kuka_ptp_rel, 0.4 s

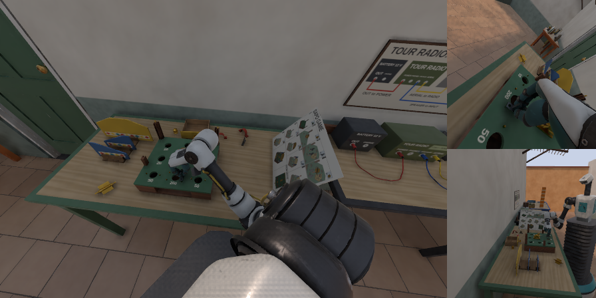R joints 9 14 128 36 -95 -24, 431 -201 117, 7 -1 -100, 74 67 5, 1, tips 16 37 124, 24 54 125, 7 52 126, -10 43 56, -22 41 51. Torso joints 326. Base. Head -46 46. Camera 71 -61 665, 45 -50 -74, -72 -70 3

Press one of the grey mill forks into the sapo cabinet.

PTP_REL {A1 0.66, A2 0.12, A3 -0.88, A4 0.88, A5 -0.14, A6 -0.20}
GRIP(0.0)
